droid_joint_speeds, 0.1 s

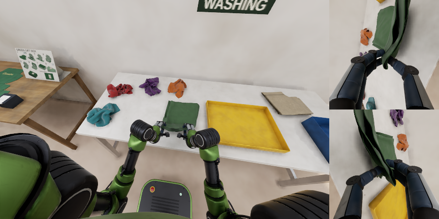R joints -20 -10 141 12 -113 22, 455 -69 170, 79 25 -56, 61 -15 78, 1, tips 0 -8 141, 12 9 143, -12 10 144. L joints -19 -11 141 13 -113 20, 452 69 172, 78 -27 -56, -61 -14 -78, 0, tips 0 8 146, 12 -7 147, -12 -7 148. Torso joints 571. Base. Head 8 52. Camera 106 10 790, 61 9 -79, 14 -99 0

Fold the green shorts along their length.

[0.07, 0.21, -0.07, 0.05, 0.04, 0.08, 1.00, 0.000, 0.000, 0.000, 0.000, 0.000, 0.000, 0.000, 0.000, 0.000, 0.10, 0.20, -0.05, 0.09, -0.01, 0.04, 1.00, 0.000, 0.000, 0.000, 0.000, 0.000, 0.000, 0.000, 0.000, 0.000, 0.000, 0.000, 0.000, 0.00, 0.00, 0.00]
